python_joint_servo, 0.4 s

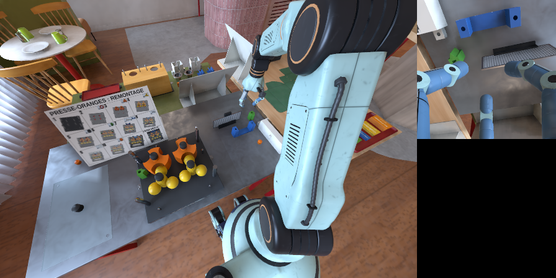R joints 24 22 93 5 57 -76, 458 -206 994, 0 1 -100, 65 76 1, 51, tips 0 -33 146, 29 17 146, -29 17 147. Torso joints 255. Base. Camera 37 184 1489, 49 -21 -85, -38 -92 0
arm.servo_j([0.425, 0.387, 1.621, 0.085, 0.998, -1.331])
arm.gripper.move(0.051)
arm.move_thumb(0.000, -0.033, 0.146)
arm.move_index(0.029, 0.017, 0.146)
arm.move_middle(-0.029, 0.017, 0.147)
torso.move(0.255)
base.move(0.000, 0.000, 0.000)

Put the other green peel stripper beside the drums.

arm.servo_j([0.522, 0.549, 1.462, 0.092, 1.000, -1.424])
arm.gripper.move(0.052)
arm.move_index(0.029, 0.016, 0.146)
